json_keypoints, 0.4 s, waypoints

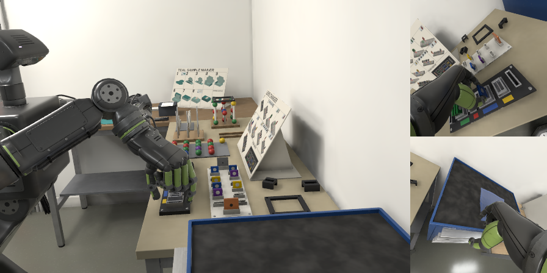R 492 -400 241, 0 1 -100, 93 -36 0, 36, tips 15 12 124, 15 81 125, 7 44 74, -10 40 66, -21 39 60. L 459 74 71, 0 0 -100, -100 1 0, 14, tips 15 -26 124, 15 -66 125, 7 -45 63, -10 -43 56, -22 -42 51. Base. Camera 557 -1056 558, 1 96 -29, 100 -3 -6
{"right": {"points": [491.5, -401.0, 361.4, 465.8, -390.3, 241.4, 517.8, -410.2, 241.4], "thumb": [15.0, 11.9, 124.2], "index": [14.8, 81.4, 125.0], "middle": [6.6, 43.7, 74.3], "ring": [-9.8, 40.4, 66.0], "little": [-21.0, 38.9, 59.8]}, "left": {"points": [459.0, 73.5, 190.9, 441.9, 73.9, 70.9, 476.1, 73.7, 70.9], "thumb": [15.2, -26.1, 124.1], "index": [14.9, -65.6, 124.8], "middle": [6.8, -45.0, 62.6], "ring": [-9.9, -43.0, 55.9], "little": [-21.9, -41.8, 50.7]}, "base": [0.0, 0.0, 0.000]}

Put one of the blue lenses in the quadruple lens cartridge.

{"right": {"points": [491.4, -401.1, 361.1, 465.6, -390.3, 241.1, 517.7, -410.3, 241.1], "thumb": [14.5, 12.2, 124.2], "index": [14.8, 81.2, 124.9], "middle": [6.7, 43.8, 73.6], "ring": [-9.9, 40.6, 65.9], "little": [-20.6, 38.8, 59.9]}, "left": {"points": [458.8, 73.5, 170.3, 448.8, 73.9, 50.3, 468.8, 73.7, 50.3], "thumb": [16.8, -42.1, 120.1], "index": [17.1, -50.5, 120.3], "middle": [6.8, -44.7, 63.0], "ring": [-10.1, -43.2, 55.8], "little": [-21.4, -41.4, 51.1]}, "base": [0.0, 0.0, -0.001]}
